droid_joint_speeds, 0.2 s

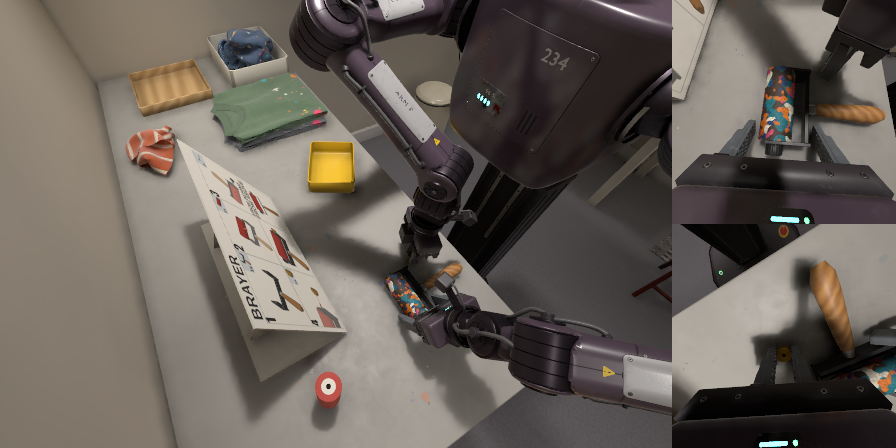R joints 97 -6 -126 117 -54 -9 -130, 247 20 16, 0 0 -100, 38 92 0, 21. L joints 42 72 -77 122 -45 -1 -144, 320 140 24, -1 -58 -82, -100 0 1, 80. Torso joints 722. Camera 604 258 669, -30 -50 -81, -87 49 1

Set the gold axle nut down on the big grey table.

[0.00, 0.00, 0.00, 0.00, 0.00, 0.00, 0.00, 0.69, 0.00, 0.00, 0.00, 0.00, 0.00, 0.00, 0.00, 0.28, 0.000]
